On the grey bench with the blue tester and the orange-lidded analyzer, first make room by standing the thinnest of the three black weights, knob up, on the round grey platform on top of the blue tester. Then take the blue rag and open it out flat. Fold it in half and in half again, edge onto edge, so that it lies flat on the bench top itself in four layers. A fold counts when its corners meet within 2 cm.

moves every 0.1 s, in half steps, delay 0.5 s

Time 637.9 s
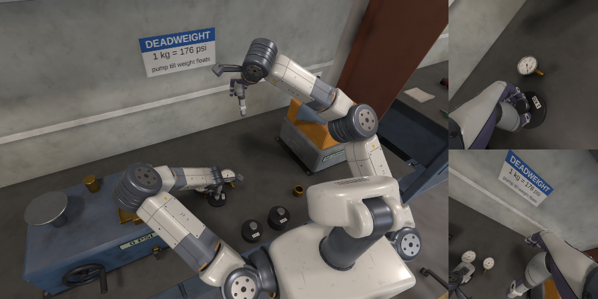C546 R509617416500600499477500597096t515488623i521606624m504606625r487607622l472604602e586609378 L489724402502598479507479402012t516463623i522432625m504441625r488442622l472440609e441627336

L448392482500492500500
L442396475502492500500
L438398472502492500500
L434404470500492500500
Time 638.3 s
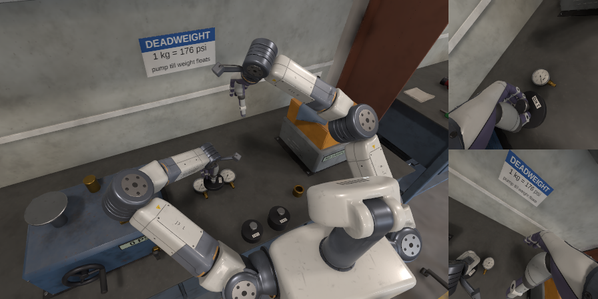C546 R509617416500600499477500597096t515488623i521606624m504606625r487607622l472604602e586609379 L484700406502598479507479403010t515462623i522432625m503442625r488442622l472440609e440621327

L431412467500492500500i498524492m502508497
L421422465500492502500
L411430461500490502500
L404444458500488500500
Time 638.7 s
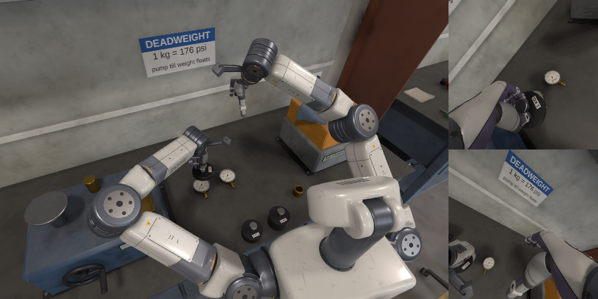C546 R508617416500600500477500597096t515488623i521606624m504606625r487607622l472604602e586609379 L473681402503598480513480403010t515463623i522432625m503443624r488443622l472441609e436619314

L400456457500488500500
L396468457500488502500
L396474457500488502500
L396480457500488502500
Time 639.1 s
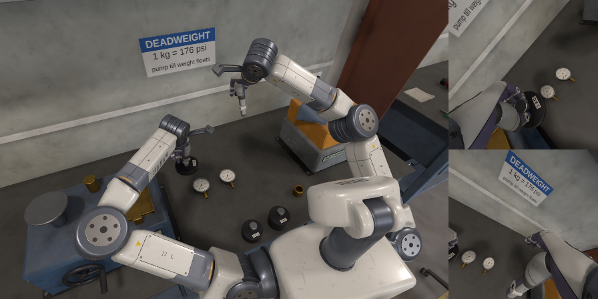C546 R508617416500600500477500597096t515488623i521606624m504606625r487607622l472604602e586609379 L457666395504598480519479404011t515463623i522432625m504442625r488443622l472441609e433621303

L395480454500488502500
L396480455500488500500
L396478457500488500500
L394478456502488502500
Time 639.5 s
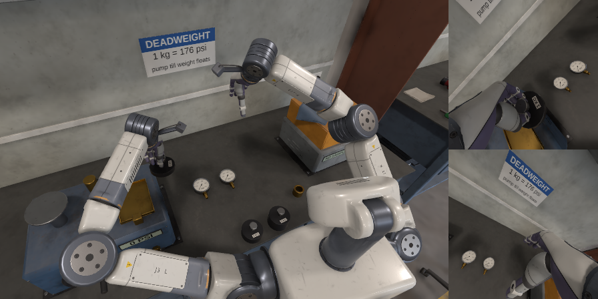C546 R508617416500600500477500597096t515488623i521606624m504606625r487607622l472604602e586609379 L437660386506598480527479406011t515463623i522432625m504442625r488443622l472441609e429628293

L396478457502490502500i498525491
L396478455500488502500
L396478455500488502500
L396478457500488502500
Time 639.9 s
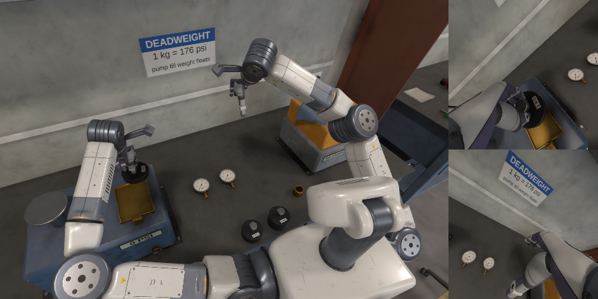C546 R508617416500600500477500597096t515488623i521606624m504606625r487607622l472604602e586609379 L416657377509598480534479409011t515463623i521432625m504442625r488443622l472441609e426634288

L396480457500490502500
L396484457500492502500
L398490455502494502500
L398494455
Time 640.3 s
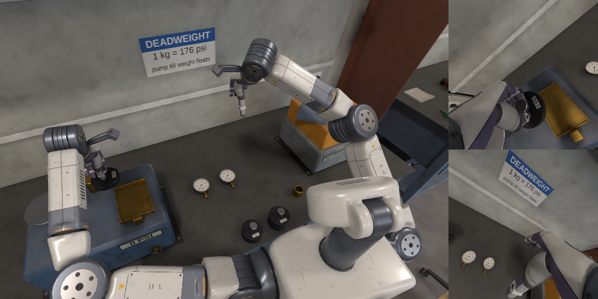C546 R508617416500600500477500597096t515488623i521606624m504606625r487607622l472604602e586609379 L394654368510598481542479412011t516463623i520431625m504443625r488443622l472441609e426636287

L400500457
L417508465
L438516472
L464518485500500502500t502469485
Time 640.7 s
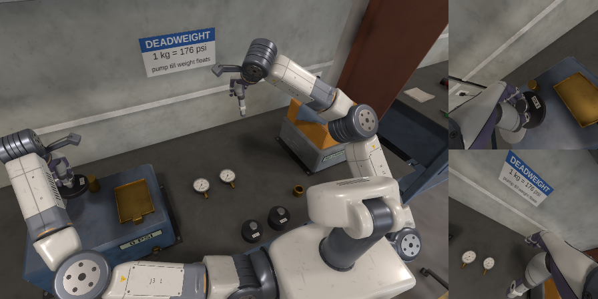C546 R508617416500600500477500597096t515488623i521606624m504606625r487607622l472604602e586609379 L373653359511598482547478414011t516463623i520431625m504443625r488443622l472441609e426633291

L487516496
L502508500
hold
hold
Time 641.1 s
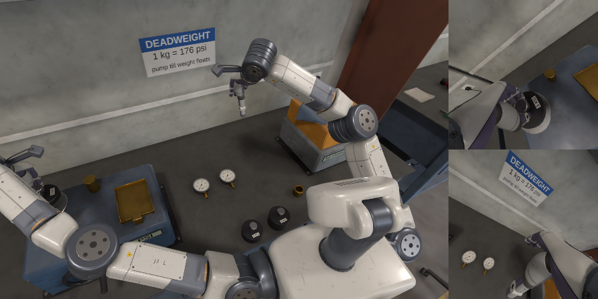C546 R508617416500600500477500597096t515488623i521606624m504606625r487607622l472604602e586609379 L355656352511598482547479414011t516463623i520431625m504443625r488443622l472441609e427632305

hold
hold
hold
hold
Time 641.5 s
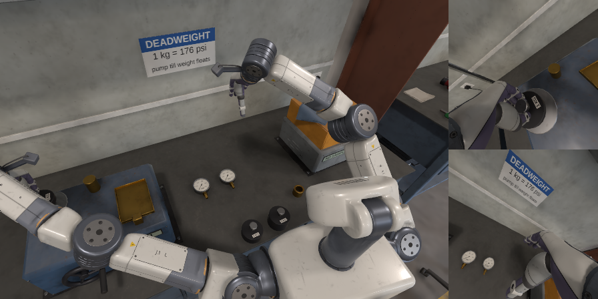C546 R508617416500600500477500597096t515488623i521606624m504606625r487607622l472604602e586609379 L353660351511598482547479414011t516463623i520431625m504443625r488443622l472441609e427633306

L509490498
L511488498
hold
Lt501470484i500526490m501507497
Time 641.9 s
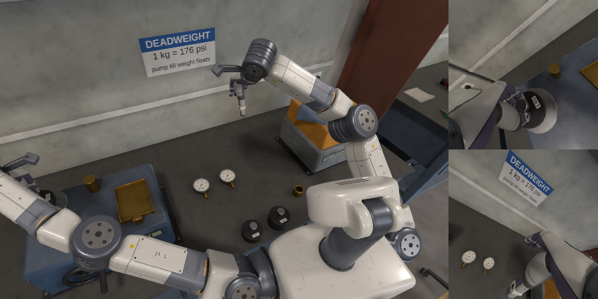C546 R508617416500600500477500597096t515488623i521606624m504606625r487607622l472604602e586609379 L353660351511598482547479415011t516463623i520431625m504443625r488443622l472441609e427633306

hold
hold
hold
L504492499
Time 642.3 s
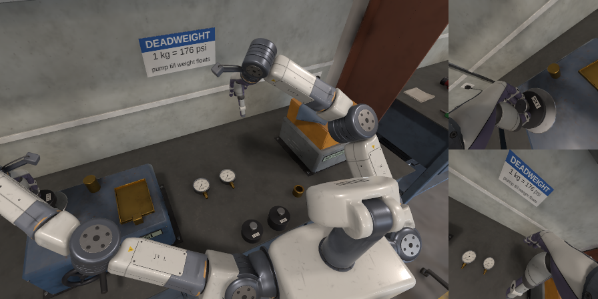C546 R508617416500600500477500597096t515488623i521606624m504606625r487607622l472604602e586609379 L354659351511598482548479415011t516463623i520431625m504443625r488443622l472441609e427633304

L506496499
L506500499
L506502499
L508502501t504470486
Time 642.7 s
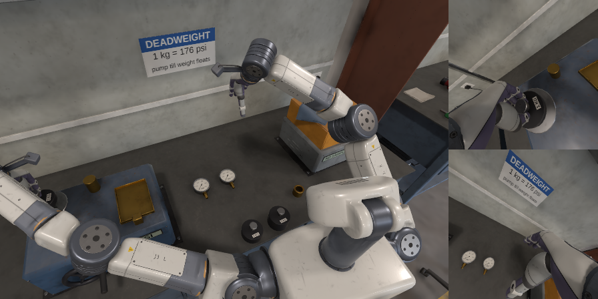C546 R508617416500600500477500597096t515488623i521606624m504606625r487607622l472604602e586609379 L354659351511598482547479415010t514463623i522432625m504442625r488443622l472441609e427633304

L508502501
L506502501
L506504499
L504504499
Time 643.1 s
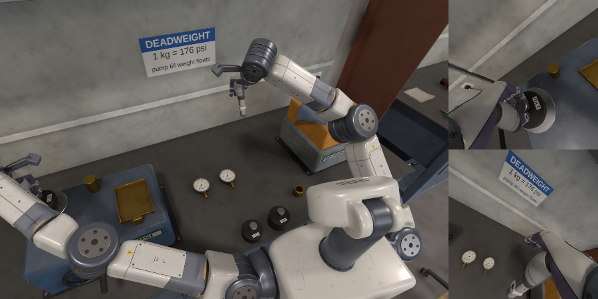C546 R508617416500600500477500597096t515488623i521606624m504606625r487607622l472604602e586609379 L354661351510598482548479415010t514463623i522432625m504442625r488443622l472441609e426634302

L504504499
L504504501
L504504501
L502508498t505469484
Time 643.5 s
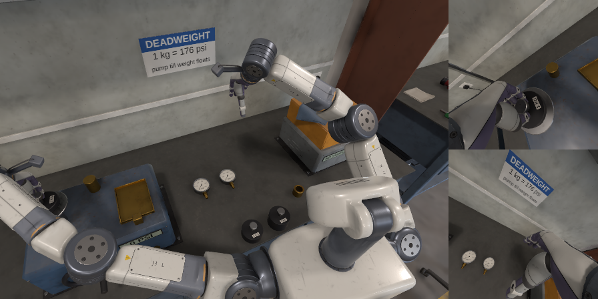C546 R508617416500600500477500597096t515488623i521606624m504606625r487607622l472604602e586609379 L355663351510598482548479415011t514463623i522432625m504442625r488443622l472441609e426635299

L502510498
L500494500500500500500
L500492502
hold
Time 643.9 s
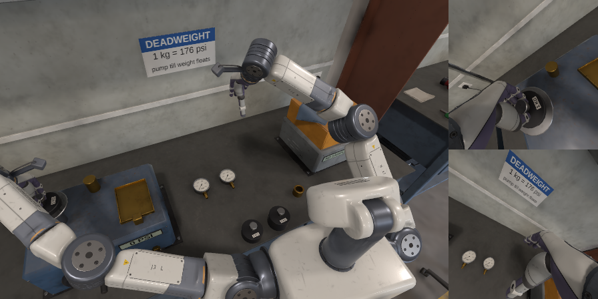C546 R508617416500600500477500597096t515488623i521606624m504606625r487607622l472604602e586609379 L355665351510598482548480414011t514464624i522433625m504443625r488443622l472441609e425637297

hold
L504494499
hold
Rt500509501i500491501m500491500r500491500l500493504 L504500499498500500500t503480492i498515495m500504498
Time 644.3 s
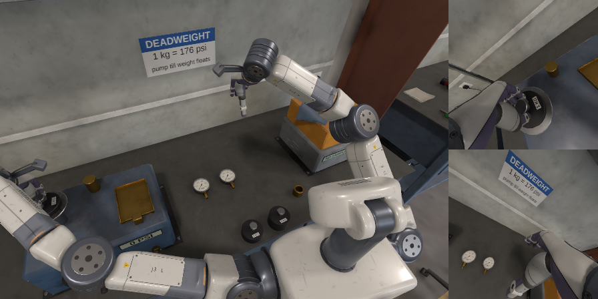C546 R508617416500600500477500597096t515488623i521606624m504606625r487607622l472604602e586609379 L355665351510598483548480414010t514463623i522433625m504443625r488443622l472441609e425637297

Rt500512501i500488501m500488500r500488500l500491505 Lt500497499i500503500m500501500
Rt500512501i500486501m500488500r500488500l500491504 Lt500502500i500498500m500498500r500498500l500498500
Rt500512500i500489500m500488500r500488500l501490504 Lt500504500i500497500m500496500r500496500l500496500
Rt500512500i500489500m500488500r500488500l501492503 Lt500510500i500493500m501491500r500488500l501491500
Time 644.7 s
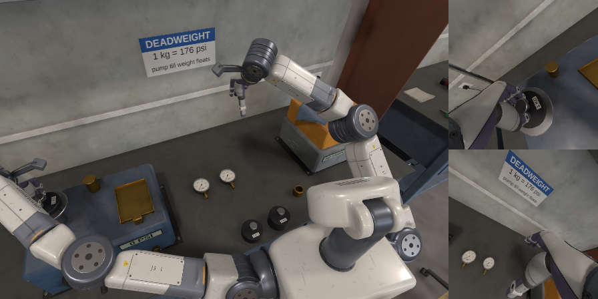C546 R508617416500600500477500597096t515488623i521606624m504606625r487607622l472604602e586609379 L355665351510598483548480414011t515463623i522433625m504443625r488443622l472441609e425637297

Rt500512500i500489500m500488500r500488500l500483502 Lt500522500i499481500m501482500r500482500l499485501
Rt500512500i500489500m500488500r500488500l500487501 Lt500518501m501482500l499483500
Rt500511500i500488500m500488500r500488500l500491499 Li499492500m500483500r500489500l500487500
Rt500510500i500489500m500488500r500489500l500493499 L498502498i499500500m499493500r500494500l501493499
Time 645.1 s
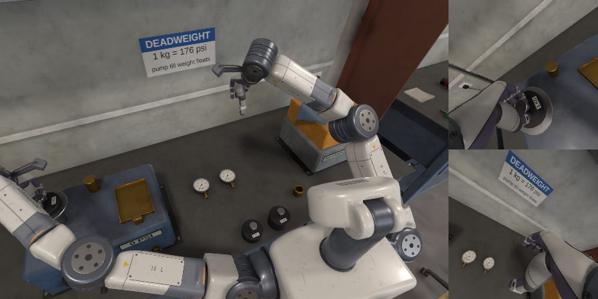C546 R508617416500600500477500597075t515502624i521590626m504593625r488593622l472594607e586609379 L355665351510598482548480414015t515466624i523430625m504441625r488441622l472439609e425637297

Rt500508500i500494500m500495500r500495500l500497500 Lm499499500
Rt500502500i500497500m500496500r500496500l500496500 Lt501500500i499503500
Ri500499500m500499500l500498500
Rt500504499i500496499m500497499
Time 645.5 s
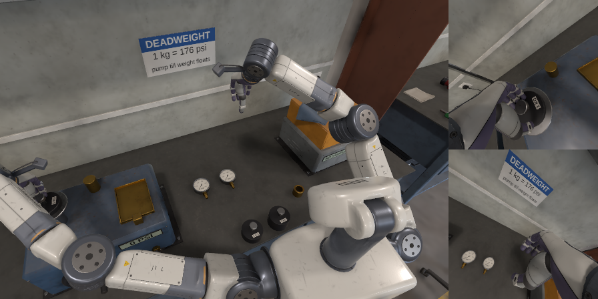C546 R509617416500600500477500597045t515516624i521576626m504577625r488577622l473577610e586609379 L356664351510598482548480414053t514485624i522414625m505422625r488423622l472421610e425637297

Rt500502500i500499500m500499500
Rt500505499i500498499m500498499
Rt500500501i500502500m500501500
hold
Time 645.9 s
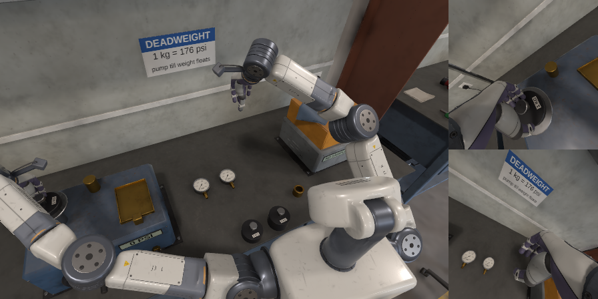C546 R509617416500600500477500597033t515522624i521570626m504570625r488570622l472572609e586609379 L355664351510598482548480414053t515486624i521417625m504421625r488420622l473419609e425637297

Rm500501501
Rt500499500
hold
L500492500i500501500
L500466500
L513438504i500502500
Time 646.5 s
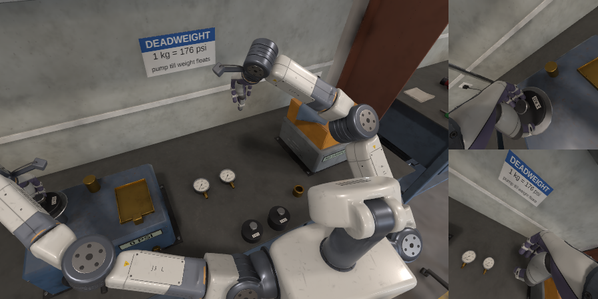C546 R509617416500600500477500597030t515524625i521569625m504570625r488570622l472572609e586609379 L355664351510598482548480414053t515486624i521417625m504421625r488420622l473419609e425637297

L548422515i500503500
L582422521
L609436526502502498500
L626450531507502495500
L634466537514506492500
